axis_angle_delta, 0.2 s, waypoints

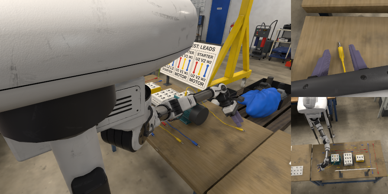R 951 9 52, 21 -63 -74, -95 -32 0, 42. Base. Camera 105 -306 610, 48 74 -47, 84 -55 -1

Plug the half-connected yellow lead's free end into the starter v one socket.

position: 0.1 -0.3 -1.5; rotation: -0.59 0.39 0.71 0.7; gripper: 2.3
base: 0.0 0.0 0.0
